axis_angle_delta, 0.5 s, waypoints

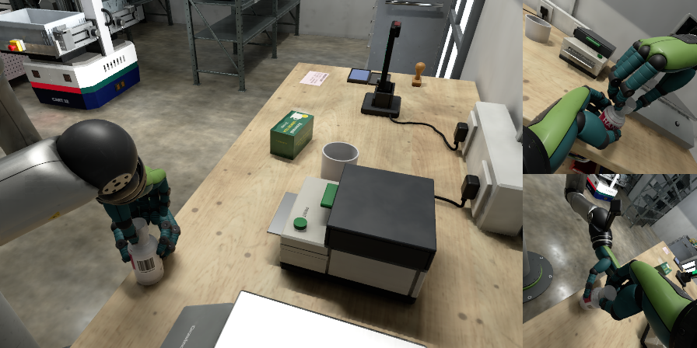R 487 92 115, 0 0 -100, -50 87 0, 21, tips 18 29 124, 19 66 126, 3 65 125, -12 60 121, -27 62 109. L 487 94 60, 49 -79 -38, -85 -53 0, 37, tips 15 -21 124, 21 -72 125, 4 -74 125, -13 -73 122, -28 -70 110. Camera 804 -209 502, -28 75 -59, 94 34 -1

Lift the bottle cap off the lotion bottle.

right position: 0.1 -0.1 4.1; rotation: -0.61 -0.34 -0.72 0.1; gripper: 0.6; thumb: 0.2 2.8 -1.1; index: 0.0 -2.2 -0.8; middle: 0.1 -0.8 -0.3; ring: 0.0 0.0 0.0; little: 0.0 0.0 0.0
left position: 0.3 0.6 1.2; rotation: -0.35 0.90 0.26 0.2; gripper: 2.2; thumb: 0.3 -4.4 -1.9; index: -0.1 2.5 -0.8; middle: 0.1 1.5 -0.4; ring: 0.1 0.7 -0.2; little: 0.0 0.0 0.0
